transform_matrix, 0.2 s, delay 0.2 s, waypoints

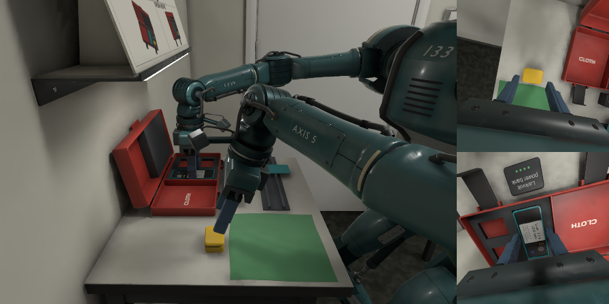R 587 -62 25, 0 0 -100, 0 100 0, 52. L 503 184 69, 34 0 -94, 0 -100 0, 54. Base. Camera 479 592 378, 2 -91 -42, -100 -2 -1
right matrix: -1.000 -0.003 0.003 0.587 -0.003 1.000 -0.003 -0.062 -0.003 -0.003 -1.000 0.025; gripper: 0.052
left matrix: 0.941 -0.001 0.339 0.503 0.000 -1.000 -0.003 0.184 0.339 0.003 -0.941 0.069; gripper: 0.054
base: 0.000 0.000 0.000

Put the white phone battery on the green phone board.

right matrix: -1.000 -0.020 0.001 0.587 -0.020 1.000 -0.001 -0.062 -0.001 -0.001 -1.000 0.026
